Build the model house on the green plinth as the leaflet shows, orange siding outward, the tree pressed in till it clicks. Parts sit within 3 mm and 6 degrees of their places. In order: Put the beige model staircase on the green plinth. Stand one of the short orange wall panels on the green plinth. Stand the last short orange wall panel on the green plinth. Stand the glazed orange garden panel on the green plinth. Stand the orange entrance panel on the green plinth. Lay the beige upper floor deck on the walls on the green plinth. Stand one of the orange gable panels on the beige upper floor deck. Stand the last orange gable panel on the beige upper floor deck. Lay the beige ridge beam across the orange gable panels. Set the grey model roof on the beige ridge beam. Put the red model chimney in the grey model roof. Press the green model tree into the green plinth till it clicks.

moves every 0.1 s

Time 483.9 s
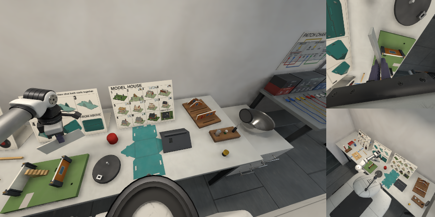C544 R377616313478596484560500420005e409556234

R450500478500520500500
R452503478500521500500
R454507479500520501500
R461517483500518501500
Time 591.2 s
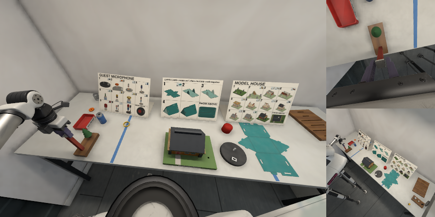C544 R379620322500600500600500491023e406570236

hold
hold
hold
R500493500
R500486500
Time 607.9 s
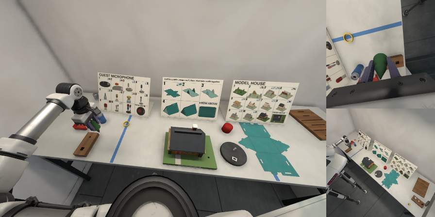C544 R409620337499600500491500400035e405573248

R555479491
R556481490
R556482490e502476502
R556484490e503471504
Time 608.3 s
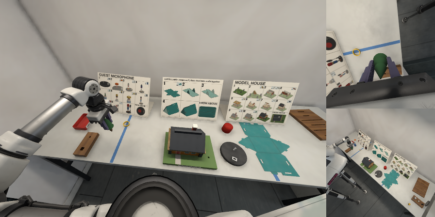C544 R428613334499600500491500400035e406567248

R557485490
R558487490
R557487490
R557488489
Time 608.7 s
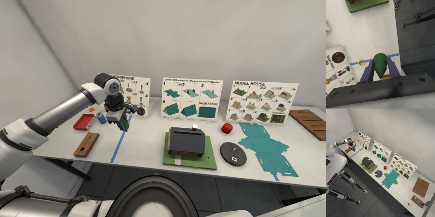C544 R454608330499600500491500400035e407560253

R557489488
R557489488
R558490488
R558491487e513486537
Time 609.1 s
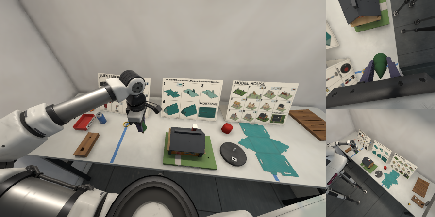C544 R477603325499600500491500400035e411553264

R558492486e516488541
R557492486
R557493486
R557494486e528488548
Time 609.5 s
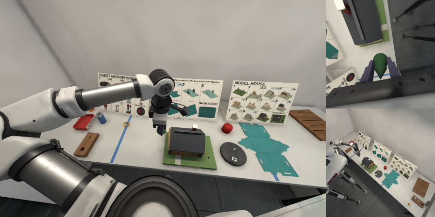C544 R500600319499600500491500400035e419546281

R558496486e532501557
R557498486e538503557
R557501486e545505557
R557503485e549498550
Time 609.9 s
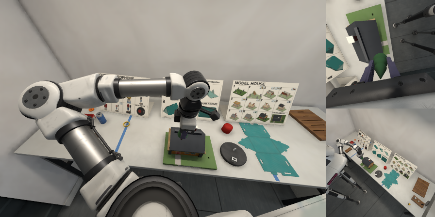C544 R523599313499600500491500400035e434546303

R557506485e554502548
R556510487e556504543
R554517488e558505537
R551523490e557500528
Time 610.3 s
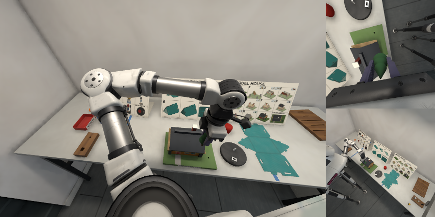C544 R546604308499600500491499400035e457546321

R546532494e552504523
R539540499
R527546505
R516549509
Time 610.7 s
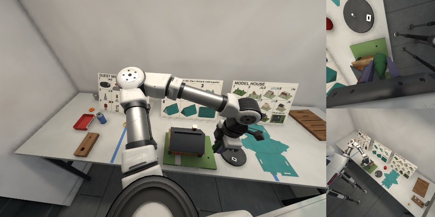C544 R561617306499600500491500400035e475550330

R507548511
R502545511
R499536508
R499527504
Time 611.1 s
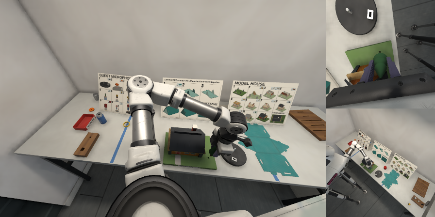C544 R564637311500600500491500400035e478559333

R499515501
hold
hold
hold
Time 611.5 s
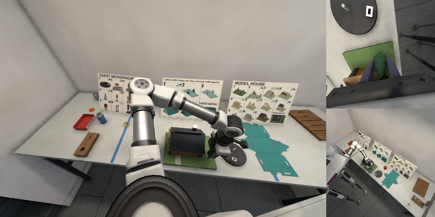C544 R564641311500600500491500400035e479561333

hold
R500505501500500501500
R500509501
R500510501
R500508501
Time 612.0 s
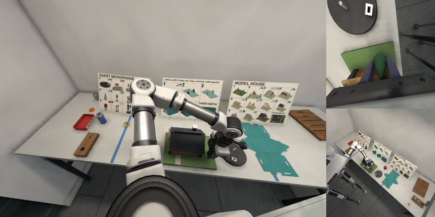C544 R563644311499600500491500400035e480562333

R500506500
R500505500
R500504500
hold
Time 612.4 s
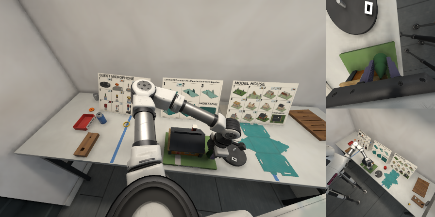C544 R564646311499600500491500400035e480563334

hold
hold
R500502500
R500504500
R500506500
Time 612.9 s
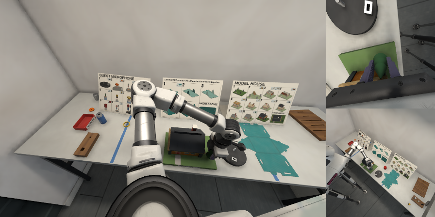C544 R564647311499600500491500400035e480564334

R500506500
R500506500
R500506500
hold
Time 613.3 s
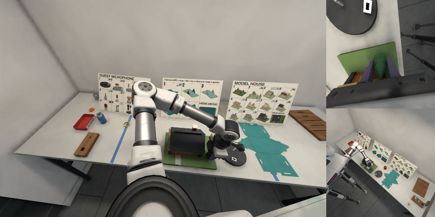C544 R564648312499600500491500400035e481565334

hold
R500503500
R500500500
hold
hold
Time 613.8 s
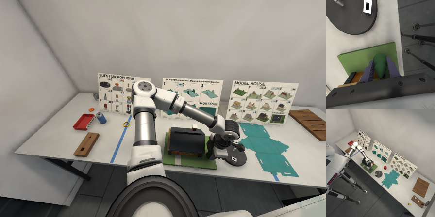C544 R564648311499600500491500400035e480564334

R500501500
R500503500
hold
R500502500
hold
hold
R500502500500500500514
R500502500500500500512
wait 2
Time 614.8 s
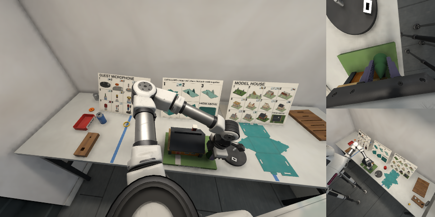C544 R564648311499600500491500400040e480564334

hold
hold
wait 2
R500489500
R500477500
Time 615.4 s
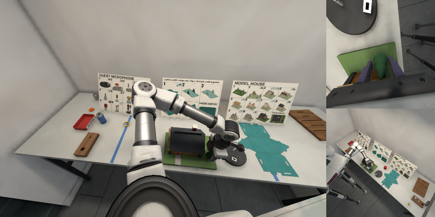C544 R564647311499600500491500400047e480564334

R500467500
R500463500
R500461500
R502461497500500500538
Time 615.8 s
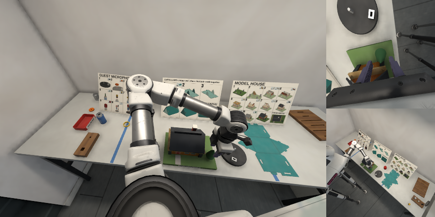C544 R564633311499600500491500400047e478556332

R506460491
R511460484500500501540
R514461479500500501540e518485498
R515464477500500500540e520500503
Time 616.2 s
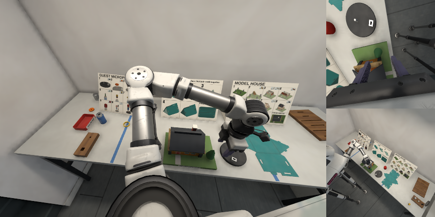C544 R567616306499600501491500400066e482548330

R512471481500500500540e518505504
R509480486500500500529
R505490493
hold
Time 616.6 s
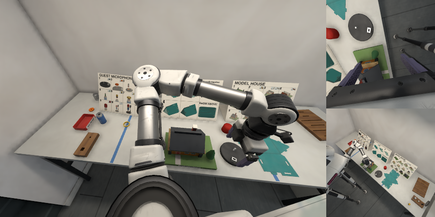C544 R571607300499600501491501400110e487548331

R500500500
hold
hold
hold
